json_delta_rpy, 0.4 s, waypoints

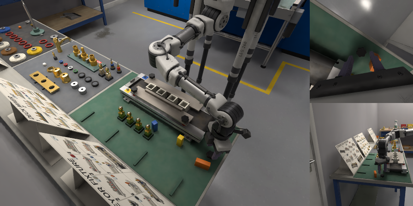R 695 283 55, 0 0 -100, 72 70 0, 48. Base. Camera 1120 324 715, -54 -42 -73, -61 79 0

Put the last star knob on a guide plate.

{"arm": {"position": {"x": -0.7, "y": 0.2, "z": -12.3}, "rotation": {"roll": 0.0, "pitch": 0.0, "yaw": 20.2}}, "base": {"forward": -0.1, "left": -0.1, "turn_left": 0.0}}
